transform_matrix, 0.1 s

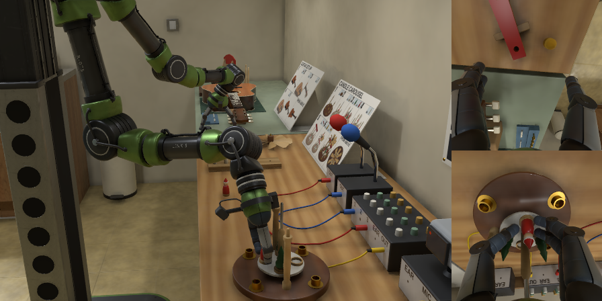R 487 -480 61, 18 6 -98, -7 100 4, 23, tips 0 -21 145, 12 19 146, -12 19 146. L 442 593 51, 0 0 -100, -100 0 0, 126, tips 0 75 145, 12 -74 147, -12 -74 147. Base. Camera 355 -1336 576, 6 95 -31, 100 -7 -2
right matrix: -0.982 -0.071 0.177 0.487 -0.062 0.997 0.055 -0.480 -0.181 0.043 -0.983 0.061; gripper: 0.023; thumb: 0.000 -0.021 0.145; index: 0.012 0.019 0.146; middle: -0.012 0.019 0.146
left matrix: 0.000 -1.000 -0.002 0.442 -1.000 0.000 -0.002 0.593 0.002 0.002 -1.000 0.051; gripper: 0.126; thumb: 0.000 0.075 0.145; index: 0.012 -0.074 0.147; middle: -0.012 -0.074 0.147
base: 0.000 0.000 0.000

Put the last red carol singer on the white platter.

right matrix: -0.982 -0.071 0.177 0.487 -0.062 0.997 0.055 -0.481 -0.181 0.043 -0.983 0.090; gripper: 0.024; index: 0.012 0.020 0.146
left matrix: 0.000 -1.000 -0.002 0.442 -1.000 0.000 -0.003 0.593 0.003 0.002 -1.000 0.051
